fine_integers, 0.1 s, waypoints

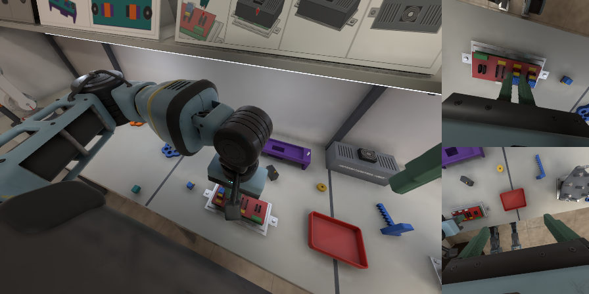R 384 -200 258, 0 0 -100, 0 -100 0, 110. L 375 62 58, -1 1 -100, 1 100 1, 13. Base. Head 23 49. Camera 219 30 420, 61 26 -75, 39 -92 0
38351,-20045,25782,-31412,13,20,11000,37486,6193,5779,-141,-31308,-98,1278,0,0,0,3979,8483

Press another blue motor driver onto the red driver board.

38295,-20039,25840,-31414,13,1,11000,37489,6183,5921,-267,-31336,-34,677,-7,2,1,3866,8458
